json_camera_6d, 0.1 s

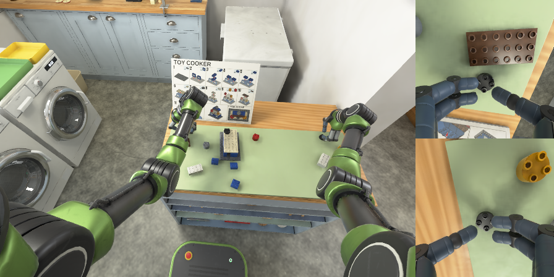R 573 -17 927, 0 56 83, -8 83 -56, 18, tips 0 -18 129, 12 17 130, -12 17 130. L -118 -33 937, 0 56 83, -100 2 -2, 17, tips 0 18 129, 12 -17 131, -12 -16 131. Base. Camera 793, 0 -56 -83
{"right": {"position": [0.573, -0.017, 0.927], "rotation": [0.997, 0.063, -0.043, -0.076, 0.826, -0.559], "gripper": 0.018, "thumb": [0.000, -0.018, 0.129], "index": [0.012, 0.017, 0.130], "middle": [-0.012, 0.017, 0.130]}, "left": {"position": [-0.118, -0.033, 0.937], "rotation": [0.030, 0.827, -0.562, -1.000, 0.024, -0.019], "gripper": 0.017, "thumb": [0.000, 0.018, 0.129], "index": [0.012, -0.017, 0.131], "middle": [-0.012, -0.016, 0.131]}, "base": [0.000, 0.000, 0.000]}

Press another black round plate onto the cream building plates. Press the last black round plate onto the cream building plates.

{"right": {"position": [0.572, -0.017, 0.927], "rotation": [0.997, 0.063, -0.042, -0.076, 0.826, -0.559], "gripper": 0.018, "thumb": [0.000, -0.018, 0.129], "index": [0.012, 0.017, 0.130], "middle": [-0.012, 0.017, 0.130]}, "left": {"position": [-0.118, -0.033, 0.937], "rotation": [0.031, 0.827, -0.562, -1.000, 0.024, -0.019], "gripper": 0.017, "thumb": [0.000, 0.018, 0.129], "index": [0.012, -0.017, 0.131], "middle": [-0.012, -0.017, 0.131]}, "base": [0.000, 0.000, 0.000]}
